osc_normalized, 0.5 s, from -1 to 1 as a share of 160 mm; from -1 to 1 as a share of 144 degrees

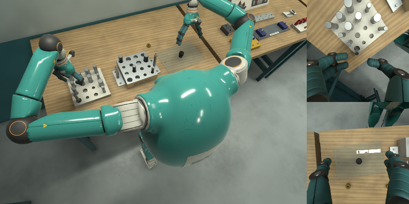R 375 -274 1046, -35 1 -94, 2 100 0, 126, tips 0 -75 146, 12 74 147, -12 74 147. L 341 401 1041, 0 0 -100, -71 -70 0, 40, tips 0 29 130, 12 -28 131, -12 -28 131. Base. Camera -211 302 1771, 37 -26 -89, -43 -90 8

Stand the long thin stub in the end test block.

[0.000, 0.000, 0.000, 0.000, 0.000, 0.000, -1.00, 0.000, 0.000, 0.000, 0.000, 0.000, 0.000, 0.000, 0.000, 0.000, 0.000, 0.000, 0.000, 0.000, 0.000, 0.000, 0.36, 0.000, 0.000, 0.000, 0.000, 0.000, 0.000, 0.000, 0.000, 0.000, -0.008, 0.003, 0.000]
